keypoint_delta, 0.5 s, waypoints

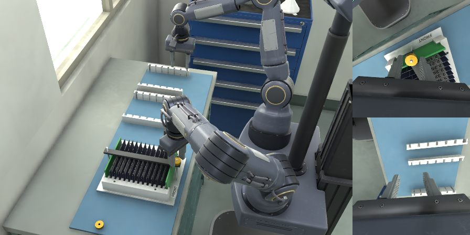R 20 878 1262, 0 100 0, -97 0 23, 50. L 7 929 798, 0 100 0, -71 0 -70, 34. Base. Camera 1058, 0 68 73, 100 0 0

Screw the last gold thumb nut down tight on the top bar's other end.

R500500501501499499501500499 L477462483523501476478501524 B500500500
